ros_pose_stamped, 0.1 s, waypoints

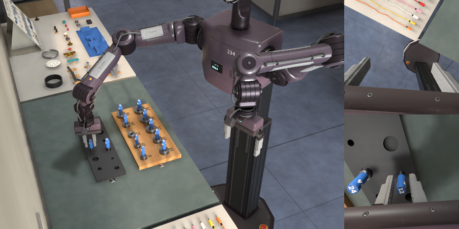R 571 -382 43, 0 0 -100, 82 -57 0, 27. L 429 322 400, 0 0 -100, 0 -100 0, 110. Base. Camera 1320 921 1350, -55 -56 -62, -71 70 -1
right_pose: {position: {x: 0.5710, y: -0.3816, z: 0.0431}, orientation: {x: -0.886, y: -0.464, z: 0.002, w: 0.001}}
right_gripper: {position: 0.0265}
left_pose: {position: {x: 0.4290, y: 0.3217, z: 0.4002}, orientation: {x: -1.000, y: 0.000, z: 0.001, w: 0.001}}
left_gripper: {position: 0.1100}
base: {forward: 0.0000, left: 0.0000, turn_left: 0.000}

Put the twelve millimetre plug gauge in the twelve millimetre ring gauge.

right_pose: {position: {x: 0.5715, y: -0.3813, z: 0.0374}, orientation: {x: -0.884, y: -0.467, z: -0.003, w: -0.003}}
right_gripper: {position: 0.0225}
left_pose: {position: {x: 0.4285, y: 0.3214, z: 0.4003}, orientation: {x: -1.000, y: 0.000, z: 0.000, w: 0.000}}
base: {forward: 0.0004, left: 0.0005, turn_left: 0.000}
